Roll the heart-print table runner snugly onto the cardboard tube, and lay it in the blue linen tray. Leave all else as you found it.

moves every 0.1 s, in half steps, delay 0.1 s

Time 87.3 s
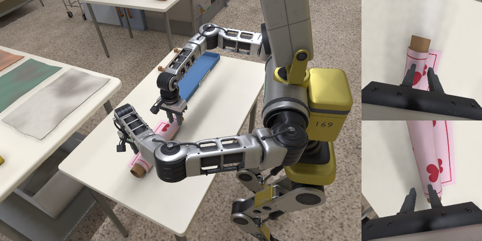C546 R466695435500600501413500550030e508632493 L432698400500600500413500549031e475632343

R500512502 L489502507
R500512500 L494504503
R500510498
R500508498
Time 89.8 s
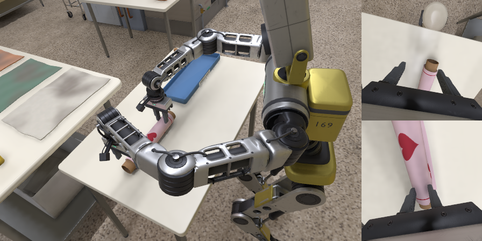C546 R450699445500600500413500550030e506635489 L427683380500600500413500549080e479627329

R477498514500500502497 L496490455
R477498512500500502503 L498494460500500500507
R481500512 L497494464
R485502509 L497494466498500500507
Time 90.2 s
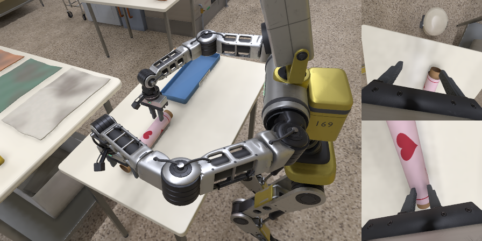C546 R445698447500600500413500550029e505635487 L427681370500600501413499549093e482625323

R489502507500500500496 L498496474
R493502505 L498496482500500500500
L499498490
hold
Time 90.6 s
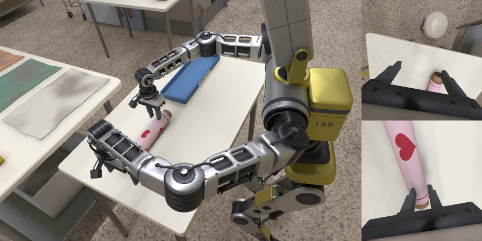C546 R443698449500600500413500549029e504636486 L426680364500600500413500549100e484626320

hold
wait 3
R498498500
R498494500
R500490500
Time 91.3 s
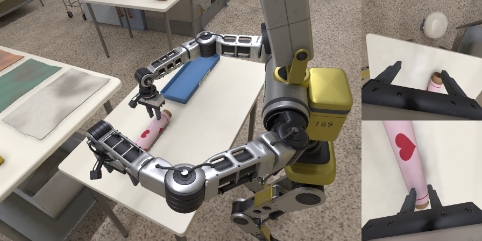C546 R442698449500600500413500549029e504636485 L426679363500600500413500549100e484626320

R500486500500500500508
R499484494502500502500
R497486486503500506508
R496488478505500509500
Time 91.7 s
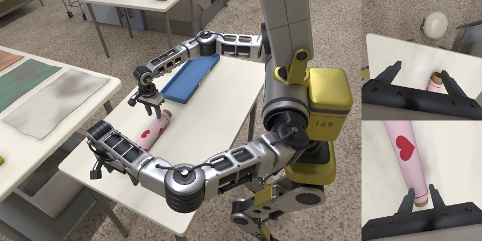C546 R442695449499600501413499550037e504634485 L426680363500600500413500549100e484626320

R494490473507500511506
R493494465507500513500
R490496461507500515506
R490500459509500515500
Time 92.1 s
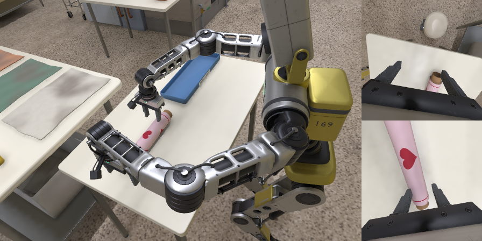C546 R441693443491600505414490549051e504632482 L426680363500600500413500549100e484626320

R490502459509500515507
R492504457509498515500
R492506459509500515506
R491506463507500513500
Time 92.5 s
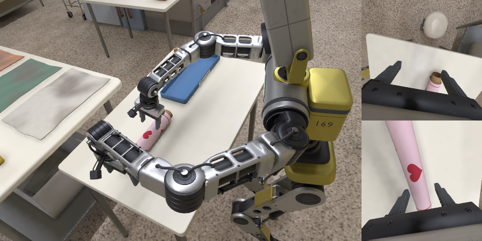C546 R439693433480597511415477548064e502631476 L426680363500600500413500549100e484626320

R491506467507500511506
R492504475505500509500
R496504480503500506500
R499502490502500504500
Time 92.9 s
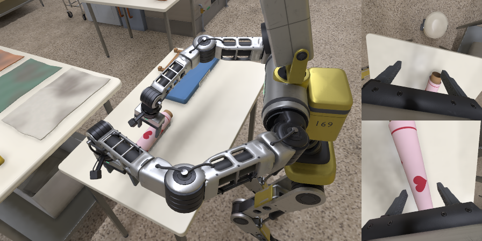C546 R437694426472595516418468547076e501631469 L426680363500600500413500549100e484626320

hold
R500500502
hold
hold
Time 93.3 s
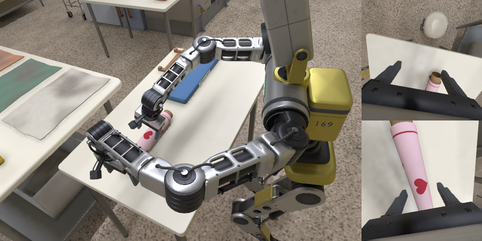C546 R437695425470594517418466546076e501631468 L426680363500600500413500549100e484626320

R500506500
R498512500500500502500
R498518502
R498522504502500502500
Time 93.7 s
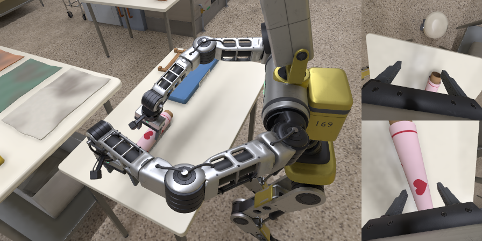C546 R437696425470594517418465546076e501632468 L426680363500600500413500549100e484626320

R496526502
R496528502502500502496
R498526502
R498524502500500502496
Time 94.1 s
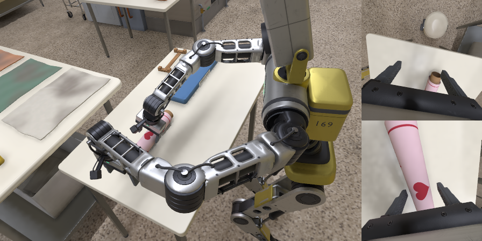C546 R436701425469593518419464546071e501634467 L426680363500600500413500549100e484626320

R498520502
R498514502
hold
R500502500
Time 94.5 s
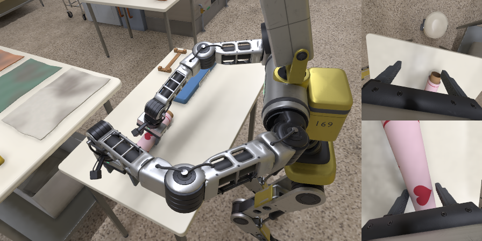C546 R436706426468593518419463546067e501637467 L426680363500600500413500549100e484626320

hold
hold
R500500500502500500500
R500500500502500500496
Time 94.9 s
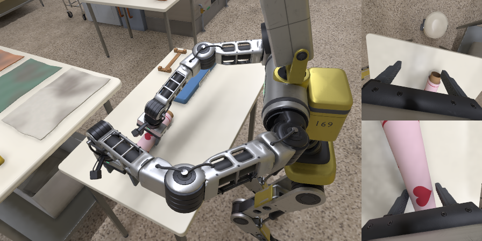C546 R436706426468593518419463546067e501637467 L426680363500600500413500549100e484626320

hold
R500500500500500500496
hold
R500500500500500500496
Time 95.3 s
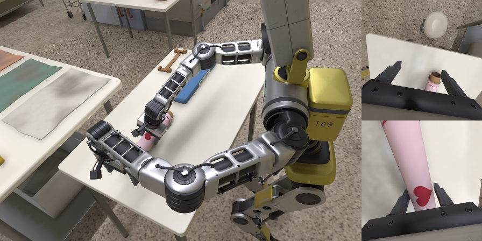C546 R436706426468593519419463546060e501637467 L426680363500600500413500549100e484626320

hold
R500500500500500500496
hold
R500500500500500500496
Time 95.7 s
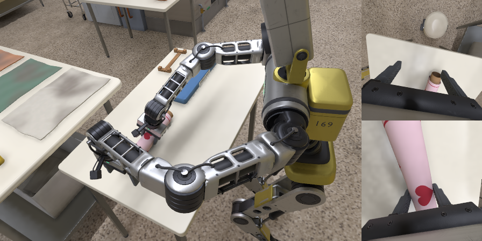C546 R436706426468593519419463546052e501637467 L426680363500600500413500549100e484626320

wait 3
R500490500
R500478500
R502468500
R502462502
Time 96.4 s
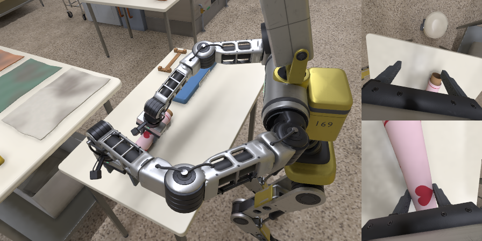C546 R436703426468593519419463546052e501636467 L426680363500600500413500549100e484626320

R503454506
R505452511
R508448519
R513448527498500500500
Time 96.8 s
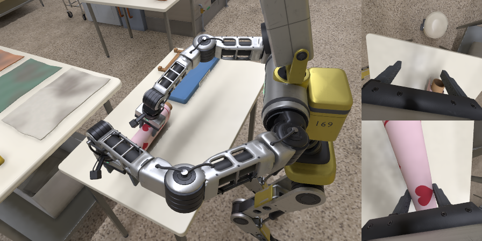C546 R437693428468593519419463546052e502630470 L426680363500600500413500549100e484626320

R520452542498500498500
R523460554
R524470563
R526478565498500498500
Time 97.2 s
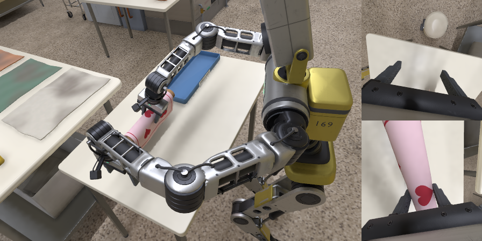C546 R441683438468593518419464546052e504624481 L426680363500600500413500549100e484626320

R524484567498500496500
R524490569498500496500e529486559
R523492571497500494500
R525494571495500491500
